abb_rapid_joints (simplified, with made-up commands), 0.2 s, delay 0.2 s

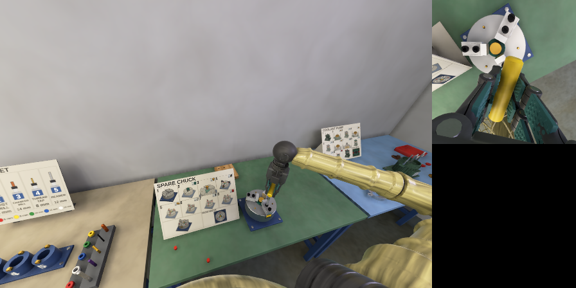R joints 132 99 47 136 85 94 95, 439 -462 257, 0 0 -100, -82 -57 0, 20. Torso joints 788. Base. Camera 132 -36 834, 76 -33 -57, -40 -92 0
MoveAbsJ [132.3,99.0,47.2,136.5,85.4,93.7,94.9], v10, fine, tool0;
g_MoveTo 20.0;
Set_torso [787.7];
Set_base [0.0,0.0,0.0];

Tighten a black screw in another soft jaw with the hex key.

MoveAbsJ [132.7,98.9,46.7,136.0,85.6,93.4,143.0], v10, fine, tool0;
g_MoveTo 0.0;
Set_base [-0.1,0.0,0.0];
